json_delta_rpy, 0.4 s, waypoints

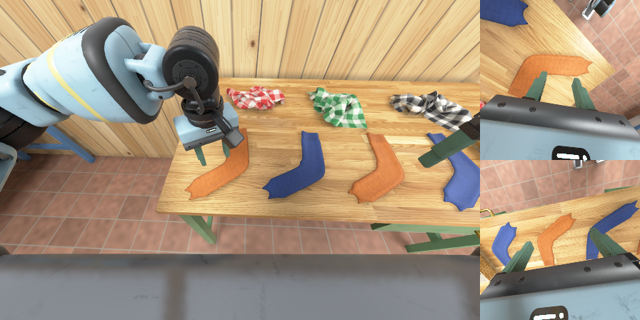R 362 -385 1024, 0 0 -100, 0 100 0, 110. L 434 62 935, 0 -1 -100, -43 90 -1, 49. Base. Head 0 55. Camera 203 0 1247, 57 0 -82, 0 -100 0

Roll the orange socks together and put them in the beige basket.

{"right": {"position": {"x": -0.3, "y": -0.2, "z": 0.3}, "rotation": {"roll": -0.1, "pitch": 0.0, "yaw": 0.0}}, "left": {"position": {"x": -26.8, "y": 62.9, "z": -79.7}, "rotation": {"roll": 0.3, "pitch": 0.2, "yaw": 9.7}, "grip": 0.40}, "base": {"forward": 0.1, "left": -0.2, "turn_left": 0.0}}
